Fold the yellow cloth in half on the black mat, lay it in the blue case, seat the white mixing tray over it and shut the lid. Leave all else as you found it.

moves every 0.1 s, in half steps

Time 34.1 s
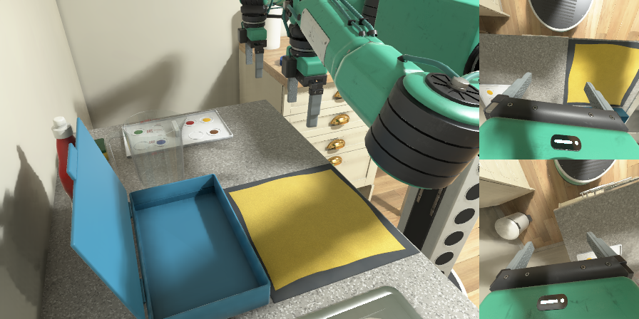C534 R511592509500600499521499402110e543551596 L534584422501600500521500402110e551544332

R502498499 L504498498
B500503506
B499510520
B498518537
L504500490 B497524550
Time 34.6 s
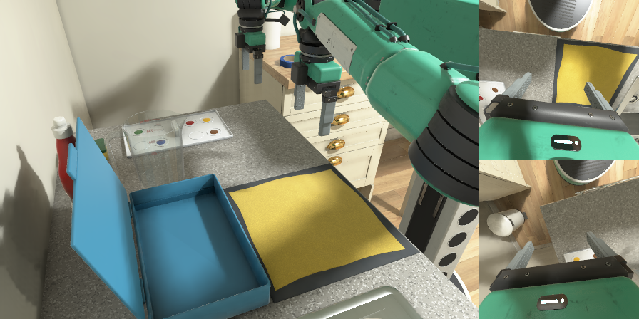C534 R509592494500600499529499404110e536551586 L539584409501600500529500404110e560544322

B497528556
B497526552
B498520541
B499512525
hold
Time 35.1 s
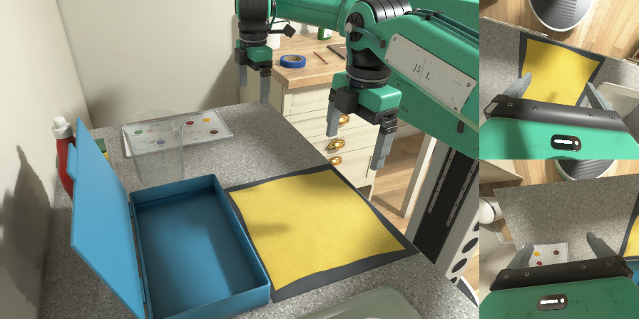C534 R509592464500600500543500410110e520551557 L552584384501600501543500409110e588544301

hold
hold
R504498498
hold
hold
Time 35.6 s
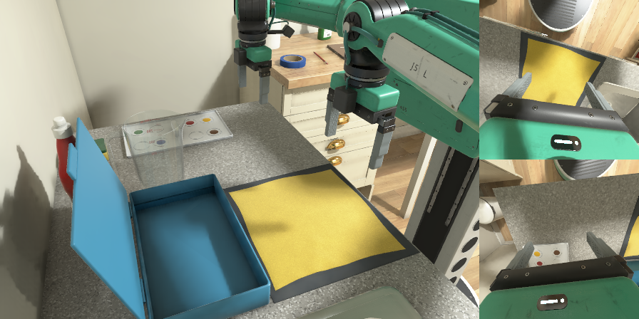C534 R509592465500600499543499409110e520551556 L551584385501600500543500409110e588544301

hold
hold
R506500489500510500497 L501502493500510500497
R511502474500520500489 L500506485500520500489
R514504455500532500500 L497510477500532500500
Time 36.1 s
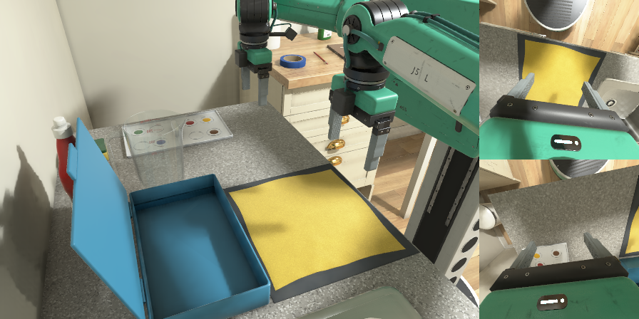C534 R510593461500600499533499405099e518551554 L551585383501600500533500405099e589545300

R515506444501546502492 L495514472500546500492
R516506436501552502500 L493516468500552500500
R519506433500552500492 L494516466500554500492
R520508435500554500500e463492433 L495518467500554500500
R519508433500556500493e466490434 L495518467499554503493
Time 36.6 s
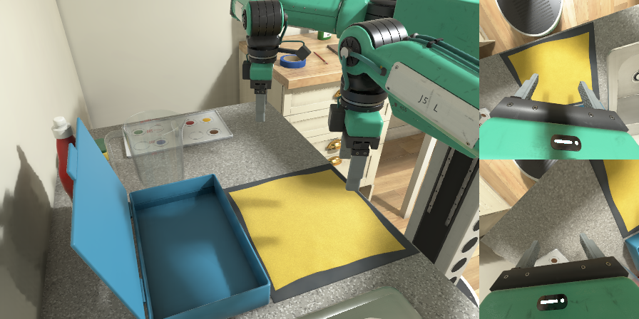C534 R514595444500600500483500402076e508549537 L548590374501600500482501402076e594551296

R519508431498554501500e469492426 L494518466499554503500
R520508430498554501492 L493518464500554500492
R521508428500556500500 L491518463500556500500
R523510425501554502493 L491518463498554501493
R522510423499554503500 L491518463498554501500
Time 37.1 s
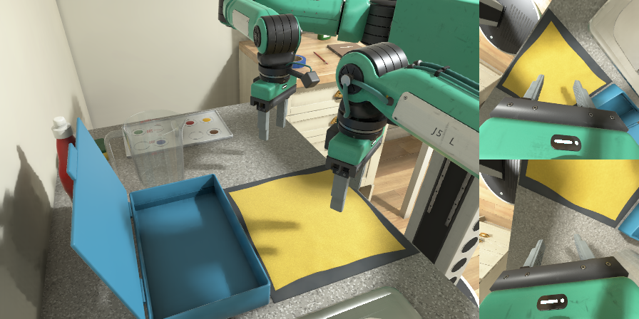C534 R520598423500600500435500424061e500548515 L545596364500600500435500424061e600556292

R521510422498554501493 L492520462500554500493
R523512421498554501500 L492522460500554500500
R523516421498554501496e493498412 L492528460498554501496
R519534433498546501500 L493544468498546501500
R515552453498534501500 L494558476498534501500
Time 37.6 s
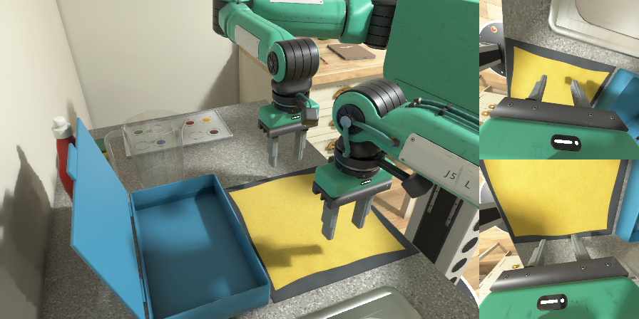C534 R525605402500600500407500463050e497549492 L542606354500600500407500462050e607561289

R509554475500520500500 L497556488500520500500
R501540493 L499540498500508500500
R501520502 L503520501
R502504504498500501500
hold
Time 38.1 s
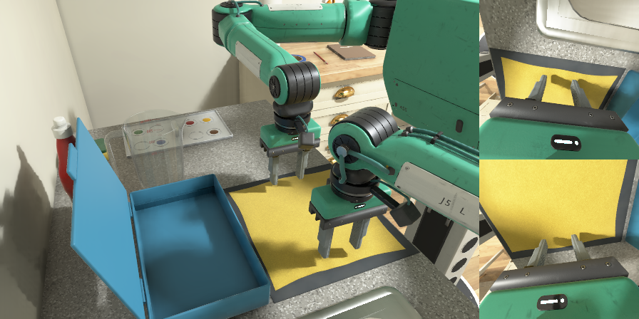C534 R526613400500600500405500468050e497554488 L542613352500600500405500469050e608566288

L501498502
hold
hold
R503498503
R503496503 L503496503
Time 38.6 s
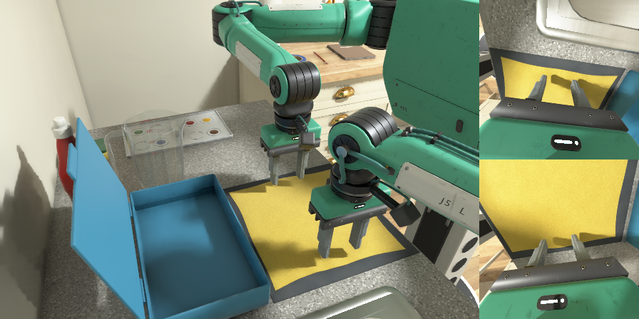C534 R526613400500600500405500468050e497554488 L542613352500600500405500468050e608566288

hold
hold
hold
R504508505 L504506505
R508516508 L508514508
R507518506 L508518508
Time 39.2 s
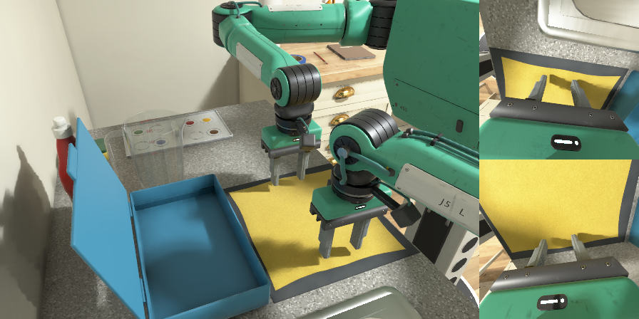C534 R526614401500600500405500468050e496555488 L543615353500600500405500468050e609567288

R503518503 L503518503
L503510501
R501502502
hold
hold
R503500501 L501500502
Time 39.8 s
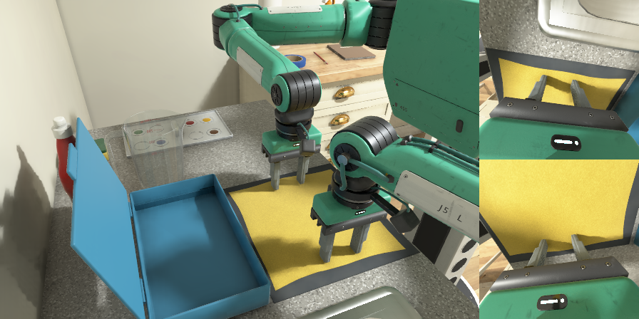C534 R526617401500600500405500468050e496556489 L543617353500600500405500468050e609568288

R503504501 L501504502
R501506502 L501506502
R501506502 L501508502
R501508502
L501506502
R501506502
hold
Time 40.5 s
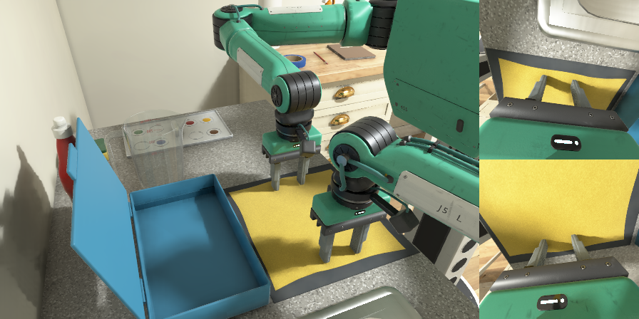C534 R527617401500600500405500468050e496556488 L543617353501600500405501468050e609568288

R501506502500500500490 L501506502501500502490
R503506501500500500490 L503506503501500502490
R503506503500500500490 L503506501498500501490
R503506503 L503504501
R503504503500500500490 L503506501501500502490
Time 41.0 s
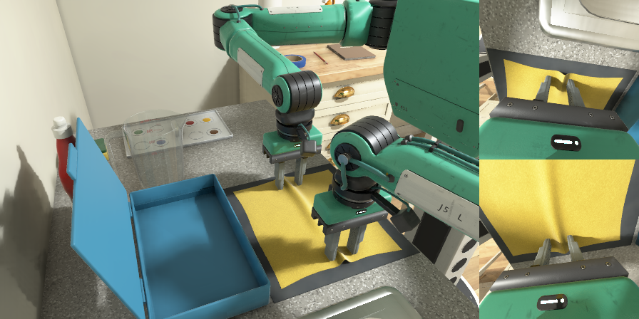C534 R527617401500600500405500468026e496556488 L544617354500600500405500469025e609568288

R503506503 L503506503501500502490
R503506503500500500490 L505506502500500500490
R506506504500500500490 L505506502
R503506503500500500492 L505506502500500500492
R503506503 L505506502499500498492
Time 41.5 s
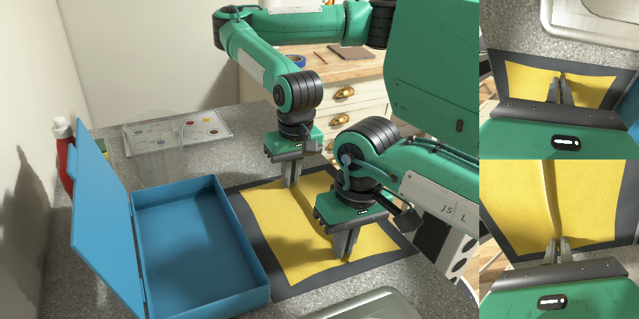C534 R528617401500600500405500468008e496557488 L544617354499600500405500468006e610568288

R506506504 L505506502499500498495
L508506503
hold
R506504504
hold
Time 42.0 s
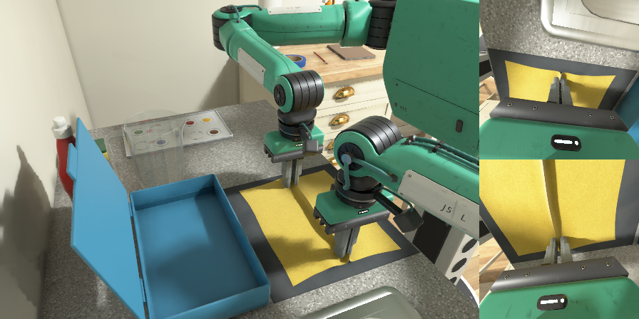C534 R528617401500600500405500468008e496556488 L544617354499600500405500468002e610568288

hold
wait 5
R508486503 L510488504
R513466505 L515466505
R520440507500500500495 L518438507
R528422510 L526420511
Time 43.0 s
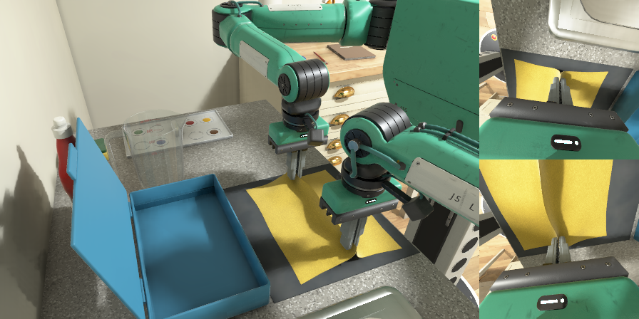C534 R530610402500600500405500468002e497553489 L547610355500600500405500468002e610565287

R538416512 L539416514
R546418515500502500500 L546418517
R548418516 L549418518
R546424517e501478497 L546424517500500500500e507456497
R539442514e506460493 L537440515e511450500
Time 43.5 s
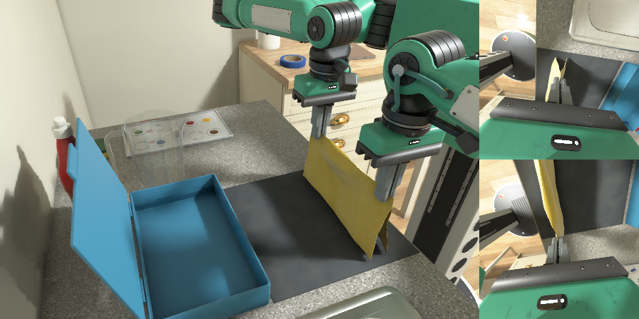C534 R542588406500600499405500469002e498542487 L559588359499600500405499469002e612554286

R525462509 L524460510e510456498
R504490500 L503490503e503476501
R482520494 L482520494
R460536489 L460536489
R448544485 L448544485
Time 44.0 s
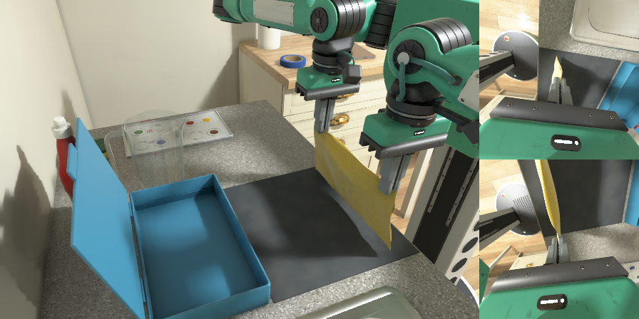C534 R541587406500600500405500468002e498540487 L557588358500600500405500469002e613550286

R441546484 L443544483
R441544484 L442542481
R444544485 L444544480
R448546485 L447548483
R451548486 L450548484
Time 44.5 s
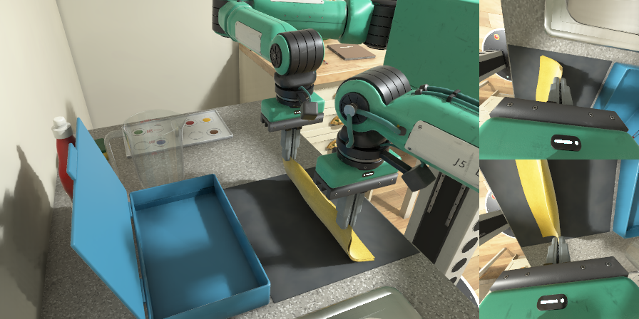C534 R524600400501600500405501469002e497548489 L541601353500600500405501469002e607557288

R453550485 L453550485e479516511
R455550486 L455548486e481514510
R455548486 L457546486e478522514
R460536489 L462536488498500501500
R471522493 L472522490
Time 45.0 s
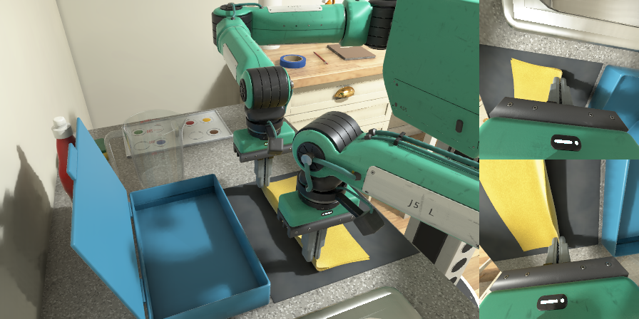C534 R511614396501600500405501469002e497555488 L528614349500600500405501468002e601562291

R486510497 L485510495
hold
hold
R501498502501500502500
hold
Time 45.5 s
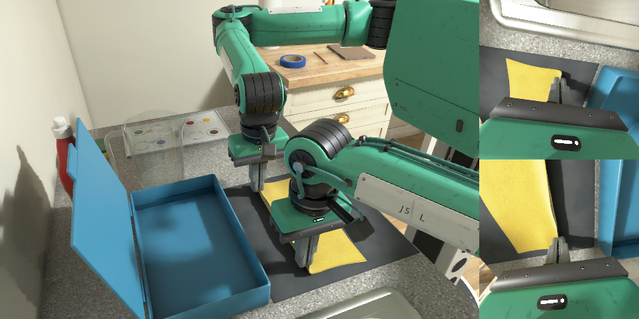C534 R509615395500600500405500469002e497556487 L526615348500600500405500468002e601563292

R498498501500500500510 L498498501500500500510
R496498500500500500507 L496496500500500500507
R493498499500500500523 L490496498500500500521
R490496496 L485496495
R488490497500500500518 L486492497500500500518
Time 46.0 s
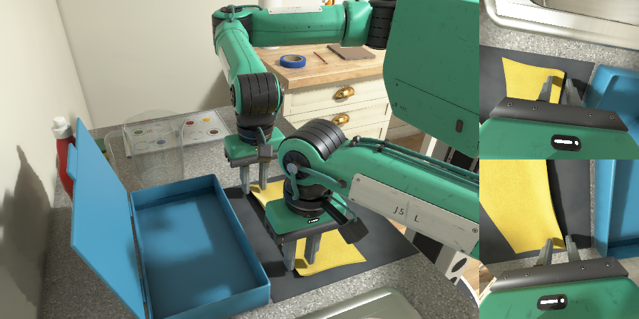C534 R507615395500600500405500469027e497556487 L524615347500600500405500468027e599563293

R490482498 L490480498
R498474501 L496472500
R505468502 L503468501
R505472502 L506474504
hold
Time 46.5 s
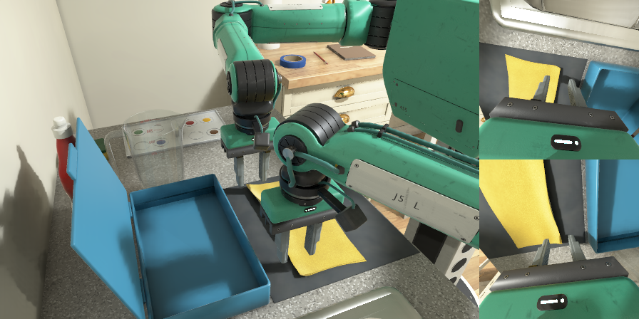C534 R506608394500600500405500468038e497553487 L523608347500600500405500468039e598560293

hold
hold
hold
R503498503
R505498502 L503496501
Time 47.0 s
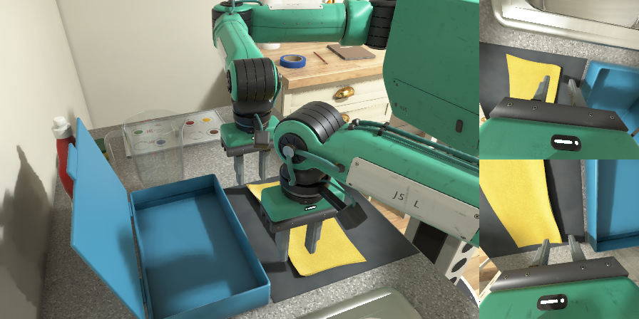C534 R506608394500600500405500468038e497553487 L523608347500600500405500468039e598560293

hold
hold
hold
R507508491500498500500 L500508511500498500500
R511518480500496500500 L499518518500496500500
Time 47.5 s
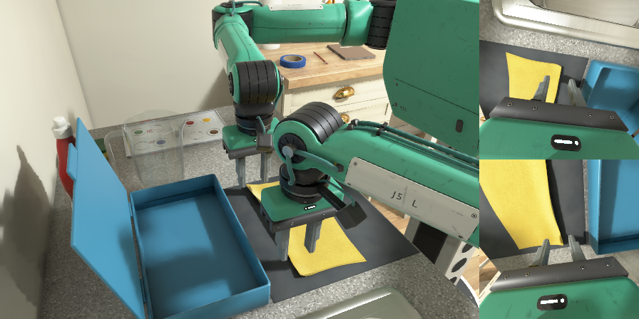C534 R508610393500600500405500467038e497553485 L523609348500600500405500467039e598561293

R511526480500496500500 L499526518
R509530485 L500530515500498500500
R508530492498498501500 L502530510
R504524498 L504524505
R501512502 L503512503
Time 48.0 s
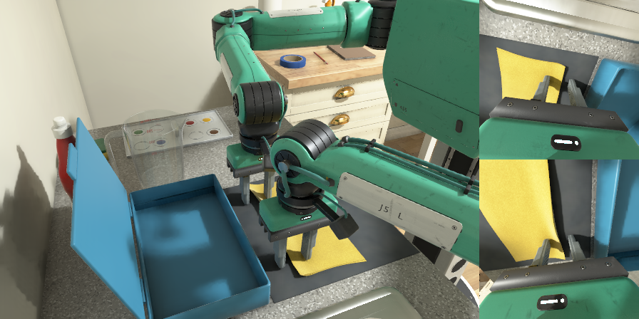C534 R509617390500600500406500466038e497558482 L523617351501600500406501466039e596565295

hold
L501500502499500503503
hold
L501500502500500500500
hold
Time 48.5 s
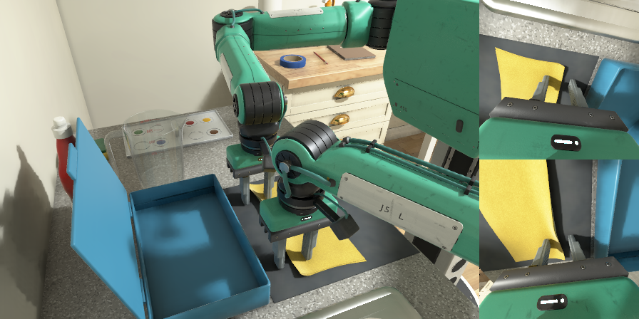C534 R509617390500600500406500466038e497558482 L522617351500600500406500466041e597565295

hold
L503500501
R503500503
R506500504 L506500504
R511500506500500500503 L511500506
R516500506500500500503 L516500506
R518500506 L518500506
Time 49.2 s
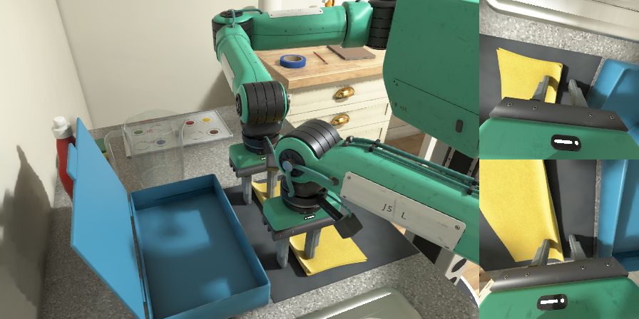C534 R511617390500600500406500466041e497558482 L524617351500600500406500466041e597565294

R518500507501500502489 L518500506500500500489
R516500506 L516500506
R511500506500500500490 L513500505500500500487
R513500505 L513500505
R514500507500500500490 L513500505500500500490
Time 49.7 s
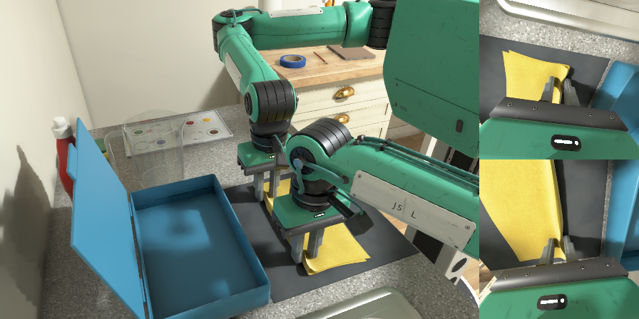C534 R514617392500600500406500466020e497558483 L528617352500600500406500466020e599565293

R514500507 L514500507
R516500506500500500494 L516500506500500500494
R516500506500500500494 L516500506500500500494
R513500505 L513500505
R508502503
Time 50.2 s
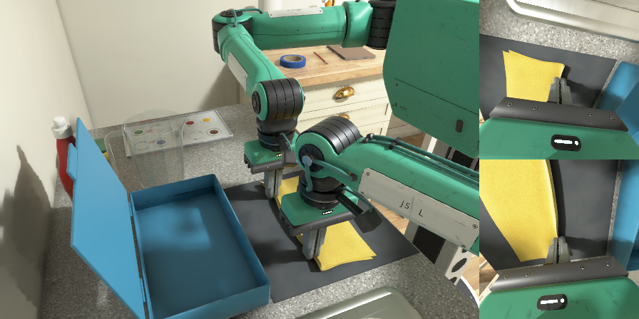C534 R517617393500600500406499466002e497558483 L531617354499600500406499466002e601566292

R505500502 L505500502
hold
hold
R503484501 L503482503
R503464501 L503462503
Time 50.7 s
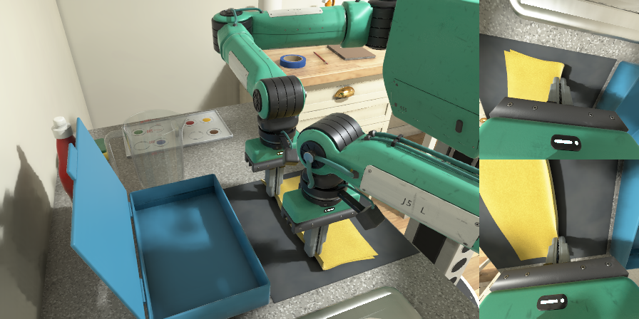C534 R518615393500600500406500466002e497557483 L531615354500600500406500466002e601565292

R500436500 L501438502
R497420499 L498420501
R488410497 L488408497
R475408491 L476408490498498501500
R459414485499500503500 L461416486499498503500
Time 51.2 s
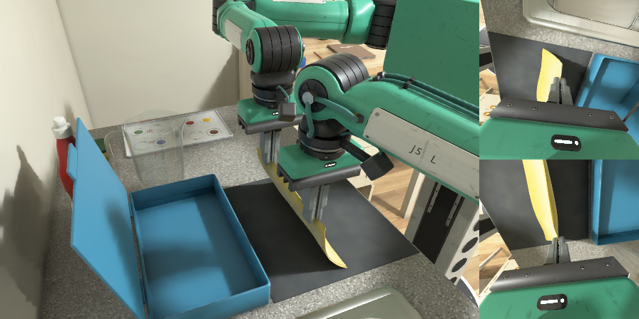C534 R513592391499600500406499466002e497547483 L527592352499600499406499466002e598556293

R448418481498500505500 L449418483500500504500e475456517
R441426479498500505500 L441426479498500505500e467456525
R433430476499500507500 L433430476496500506500e462462529
R426448475497502508500 L425448473497500508500e464476528
R418466472498502510500 L418464472496500510500e461480532
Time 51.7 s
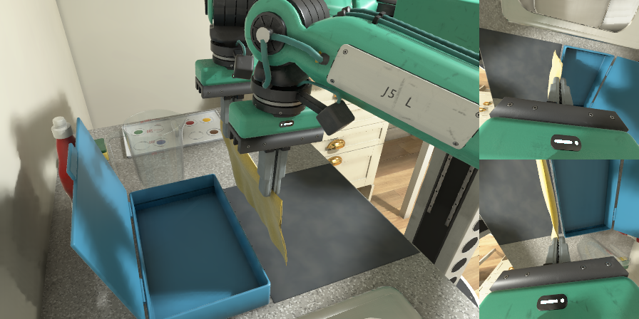C534 R495575384494600497406493466002e499537478 L509575345493600498406493466002e590545299

R414486471498500510500 L416488471495500509500e460490534
R412500472496500510500 L412500468496500510500e462498534
R412508472495500513500 L412508468494502511500e461502536
R413510470495500513500 L413510470494500511500e457502542
R418512472497500512500 L418510472495500513500e457502542
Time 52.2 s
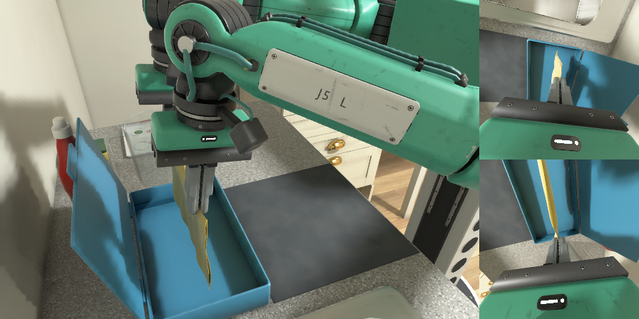C534 R470575375485599494407484467002e501537469 L484575337485599495407484466002e579543309

R421510473497500512500 L422510470495500513500
R439508480498500510500 L440508478495500509500
R458506488499500507500 L459506485496500506500
R480502493 L480502493
hold
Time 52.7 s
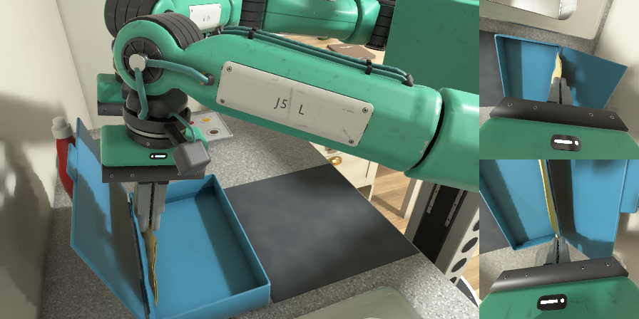C534 R457577371479598493408478467002e503538460 L471577332479598492408478467002e572543317

hold
hold
hold
L502500499
hold
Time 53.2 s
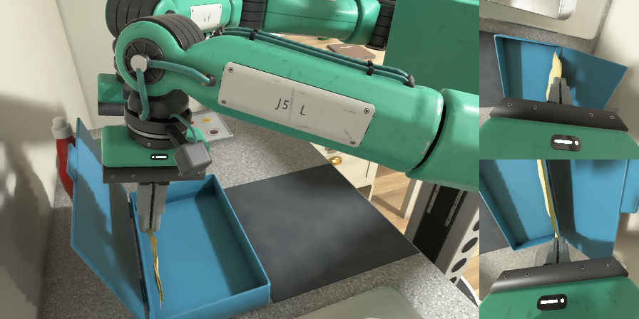C534 R457577371479598493408478467002e503538460 L471577332479597492408478467002e572543317

hold
hold
R502498504
hold
hold
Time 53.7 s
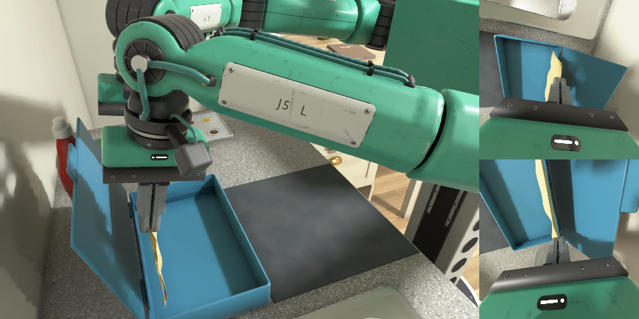C534 R457577371479598493408478467002e503538460 L471577332479597492408478467002e572544317

hold
hold
hold
hold
hold
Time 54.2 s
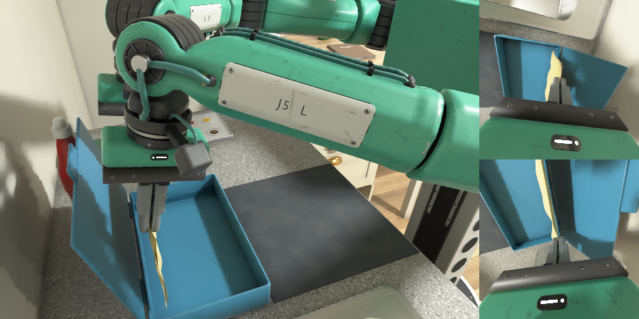C534 R457577371479598493408478467002e503538460 L471577332479597492408478467002e572544317

hold
hold
hold
hold
R500516500499498503500 L503516501
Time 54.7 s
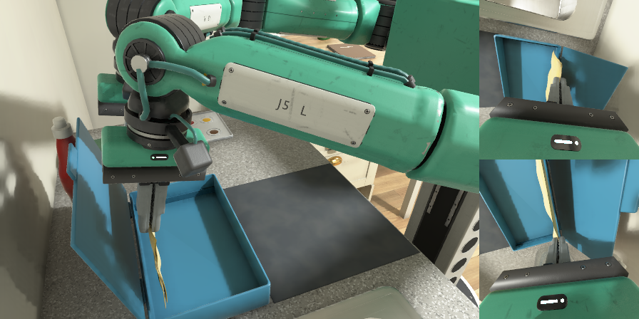C534 R457578371479597492408477467002e503538460 L471578332479597492408478467002e572544317

R500536500 L504536500499500503500
R504552500499500503500 L509552501500500504500
R514558503497500503500 L517558504500500504500
R530556509498500505500 L531554511498500505500e524530470
R544550516499500507500 L545550518496500506500
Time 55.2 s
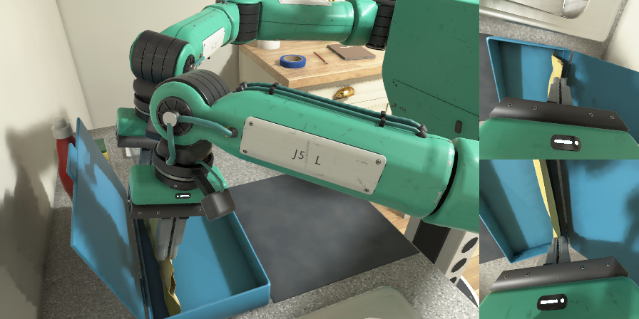C534 R461593371475596491409473467002e501544465 L476592333475596491409473467002e577551310

R550544520499500507500 L550546520499500507500
R550546520498500505500 L549546518499500507500
R546550517497498503500 L546548517498500505500
R544550516497500503500 L542550517499500503500
R542552517498500505500 L542552517500500504500
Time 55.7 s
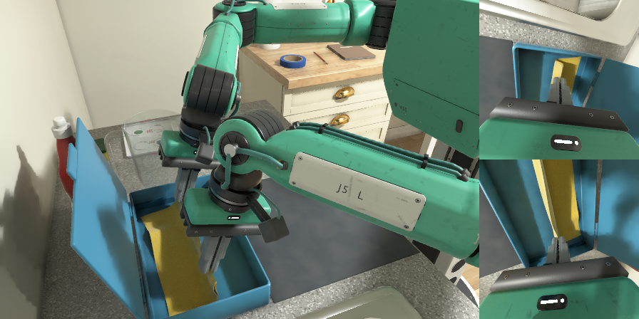C534 R474607376470595489411468468002e498550475 L488607338470595489411468467002e587559301

R543550514 L542548517500502504500e528520479
R539536514499500503500 L539536516499502503500e522512484
R532526515 L533524512e512518493
R519512509 L518512507e506512498
hold
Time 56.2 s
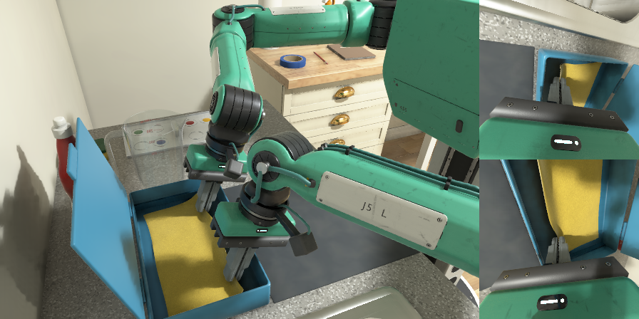C534 R482614379468594488412466468002e497554478 L496615340468594488412466468002e593564297

hold
hold
hold
hold
L503496503
hold
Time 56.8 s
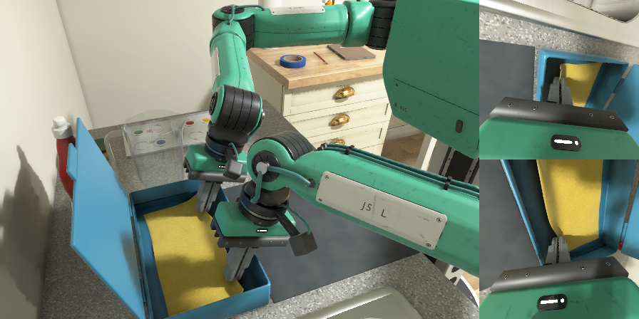C534 R481614379468594488412466468002e497554478 L496614340468594488412466468002e593564297

L501496502
hold
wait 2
R501496502500500500507 L503498501500500500507
R500494500500500500521 L501496502500500500521
R500490500 L500490500
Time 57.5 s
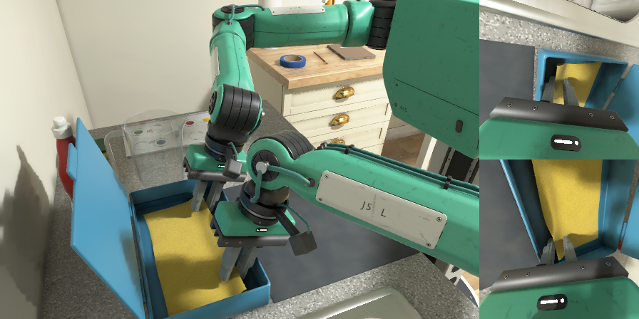C534 R481614379468594488412466468023e497554478 L496614340468594489412466468023e592563297

R500480500501500497500 L500480500
R501458502502500495500 L501458502502500495500
R503440503504500490508 L503440501503498488508
R503430503506500482500 L503430501506498482500
R503432501508500477503 L503432503508500477503
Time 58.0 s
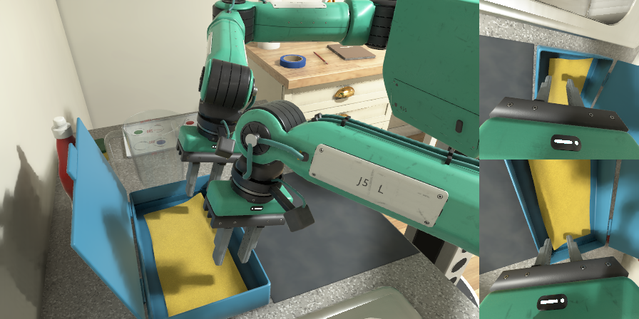C534 R481602379476597491409474467031e498549477 L496602340476597491409474467031e590558299

R503446501507500480500 L502444504507500480500
R503464501505500487500 L503464501505500487500
R503480501 L503480501
L503492501501500497500
hold
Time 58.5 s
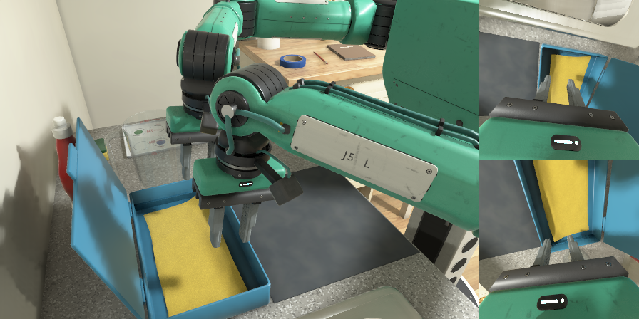C534 R482593379487599495407486466034e499545474 L496593340487599496407486466034e586553302

hold
hold
hold
L503500501
hold
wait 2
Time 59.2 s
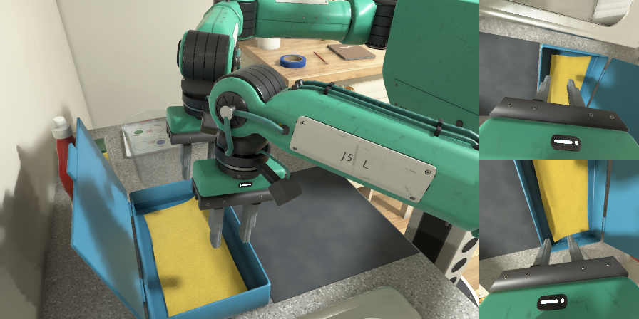C534 R481594379486599495407486466034e499545474 L496593340487599496407486466034e586553302

R504498516501500497508 L506496498498498501507
R509498535500500496512 L510492493499498503510
R518498562 L517486488499500503500e515488489
R528498586501500497500e492500579 L522482484499500503500e522488484
R533496599502500495500e496494587 L525478483499500503500
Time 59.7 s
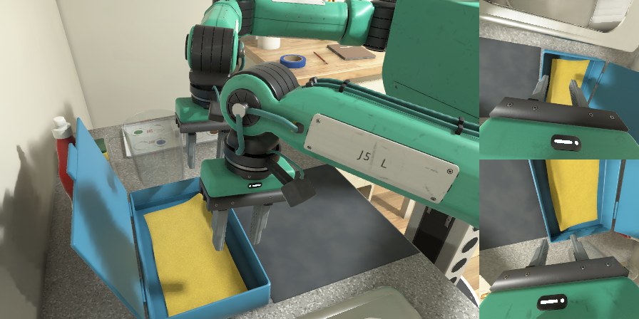C534 R485594391489599496407488465046e497546487 L499591338485599495407484466044e590552299

R532496600502500495500 L526478480497500503500
R527502604502500495500 L528480475498500505500
R518500603502500495500 L533474471500500504500
R496498602501502493500 L542468465498500505500
R472500599501500493500 L544464462499500507500
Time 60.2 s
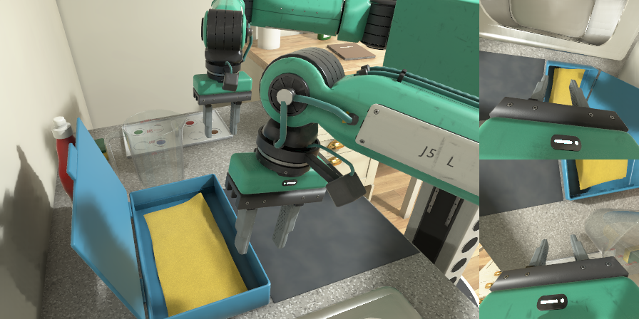C534 R489594419493600496406492466046e499547514 L508585330481598493408479466044e600550292

R455504593504500494500 L538470466498500505500
R443508585504500494500 L530476474497500503500
R433512578502500495500 L524482479499500503500
R429514578e517508545 L521486482499500503500
R430514575501500497500e515504535 L520486485499500503500
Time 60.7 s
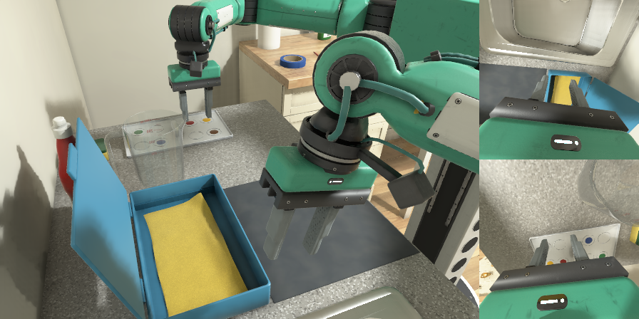C534 R473597443498600498406497465046e505550531 L516579322476597491409475467044e610548287

R431518573 L521486487
R437530566502500499500 L518486486499500503500
R444538558502500499500 L516484487
R466542538 L515488489
R486536517 L511492491
